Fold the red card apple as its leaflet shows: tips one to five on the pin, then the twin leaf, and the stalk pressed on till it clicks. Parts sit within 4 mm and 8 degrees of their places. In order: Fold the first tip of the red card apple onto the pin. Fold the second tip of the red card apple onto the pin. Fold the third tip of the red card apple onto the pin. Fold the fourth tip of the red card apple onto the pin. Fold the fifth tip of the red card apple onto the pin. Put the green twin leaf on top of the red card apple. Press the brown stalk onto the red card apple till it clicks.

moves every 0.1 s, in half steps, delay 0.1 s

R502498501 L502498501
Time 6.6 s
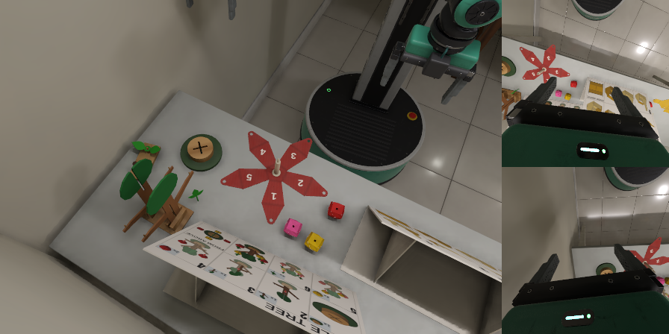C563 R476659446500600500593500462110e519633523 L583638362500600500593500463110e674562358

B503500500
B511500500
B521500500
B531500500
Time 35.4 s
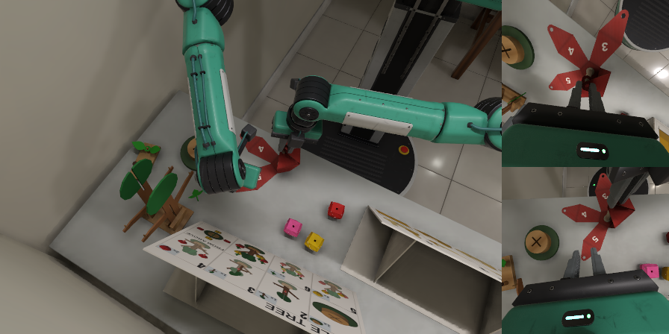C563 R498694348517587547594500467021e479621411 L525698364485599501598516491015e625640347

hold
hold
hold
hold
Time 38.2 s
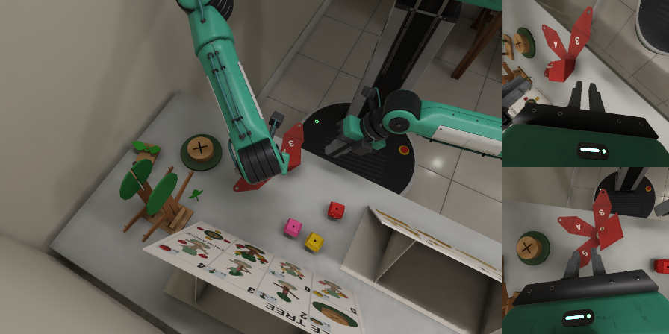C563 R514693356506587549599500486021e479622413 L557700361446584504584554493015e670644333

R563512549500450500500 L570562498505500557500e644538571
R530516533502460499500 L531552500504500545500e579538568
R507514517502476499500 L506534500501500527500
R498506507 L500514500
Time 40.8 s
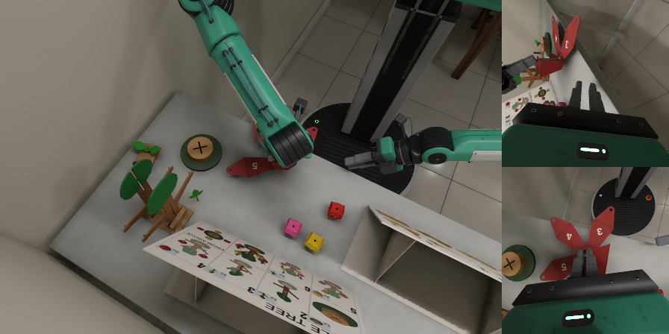C563 R525697366510587549598500481004e478627420 L569713360418558506557582495015e702654349

R504498499498580499500
R502498499499576498500e480498557
R502498501500566500500
R502498501500552500500
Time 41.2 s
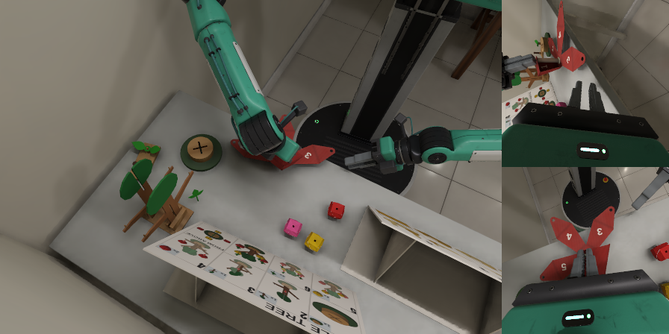C563 R526696366536586535570500429004e474627431 L569713361419558506557582495015e702654349

R502498499500528500500
hold
hold
hold
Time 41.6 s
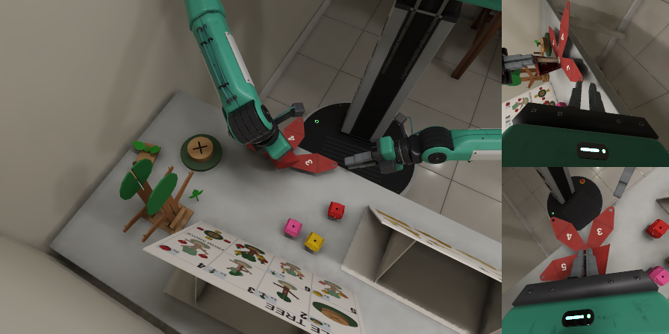C563 R526696366543586526551500414004e472627437 L569713361419558506557582495015e702654349

hold
hold
hold
R502498501 L488502501502500499500e486506502
L475506501501502498500e472512503
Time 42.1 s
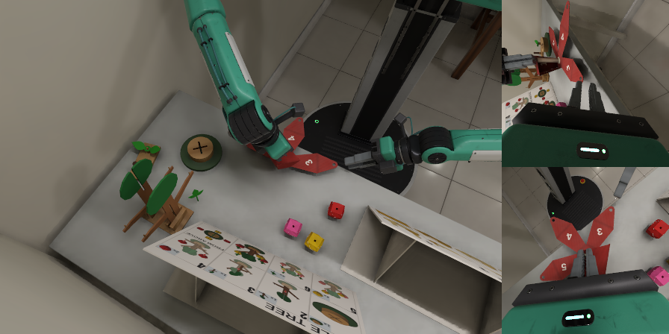C563 R526696366543586526551500414004e472627437 L569713361419558506557582495015e702654349

L467512501
L468516503
L470510504
L472498503
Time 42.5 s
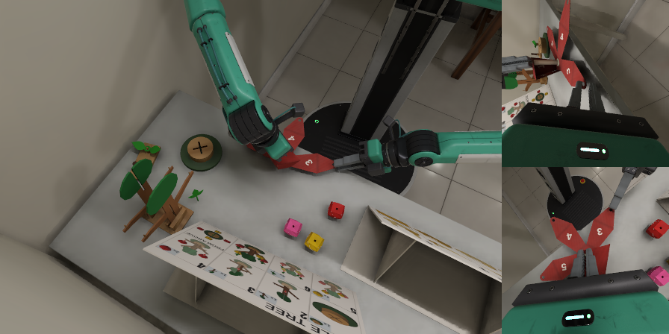C563 R526696366543586526551500414004e472627437 L561716361419559507558581495015e696657350

R502504501 L478484504
R502510501 L488476501
R502514501 L488464501501500502500
R502518501 L484452502501500504500
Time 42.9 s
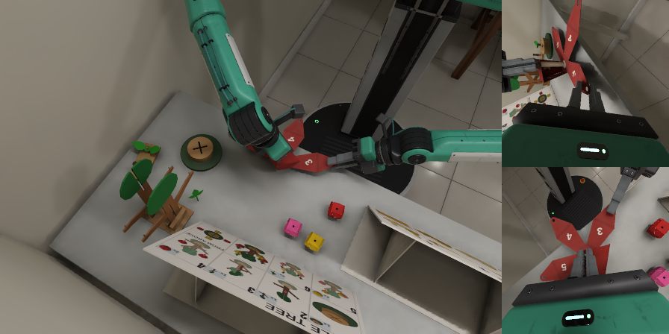C563 R526698366543586526551500414004e473628437 L557713361419559507558581495015e691658350

R502520501 L476450504501500504500
R502516501 L468452505499500504500
R502508501 L461452502500500506500
R501502502 L455452504500500506500
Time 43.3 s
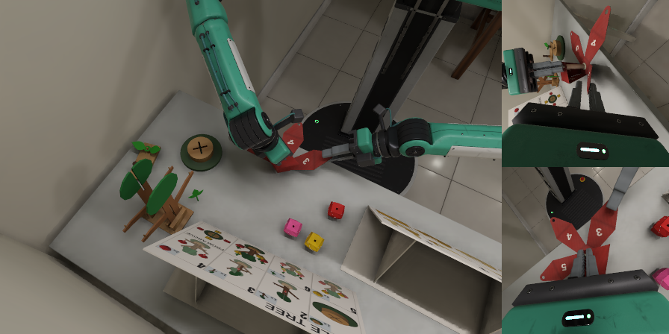C563 R526702366543586526551500414004e474629437 L551703361417556507556583495015e688658349

L448456506502500506500
L446464506
L450474505499500498500
L456484506498500492500
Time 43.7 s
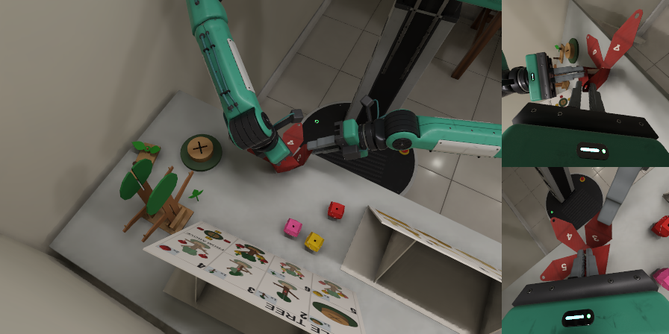C563 R526702366543586526551500414004e474629437 L539694362416553508553584496015e679658348

L466492505498500484500
L474498505498500478500
L478502504497500474500e440474479
L480506503497500474500e436464472
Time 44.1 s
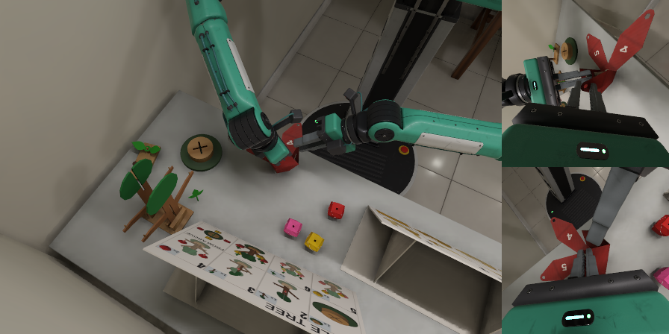C563 R525702366543586526551500414004e474629437 L532693363424565507565576495018e667656346

L485510504498500476500e442468476
R506498500499502498515 L489512505498500478500
R506498500499500498511 L495508505500500485500
R504500501500500500500 L501504504
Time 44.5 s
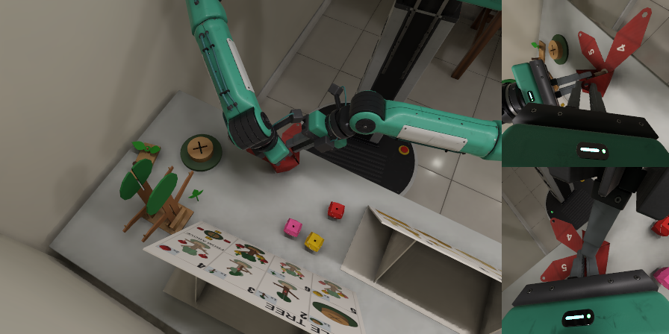C563 R525702366543586526551500414005e474629437 L528694363435576505576565493017e655650341

hold
R502496499500500500506
R495484497 L500500500499500498500
R485474492498498501500 L498502501500500492500
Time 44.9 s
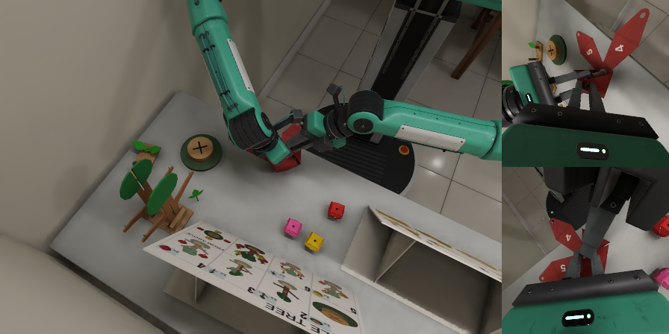C563 R526702366544586526551500414022e474629437 L528695363437578506578563494015e654649341

R464472481498486501500 L498502501498500486500
R447476471500470500500 L499502502497500482500
R438478463500454500500 L494504502498500476500
R438482463501446502500 L494506502498500469500
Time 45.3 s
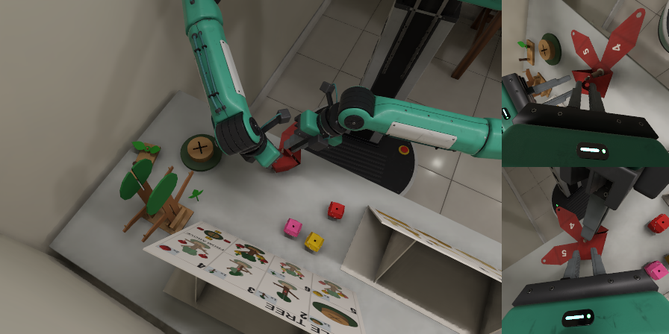C563 R516697361539586531564499423022e473627433 L527696363447585504584553493015e648647340

R435486460501444502500 L492504502497500466500
R432486456501444502500 L492504502497500466500
R440490460501452502500 L493504504497500466500
R451492466499462502500 L495504504497502468500
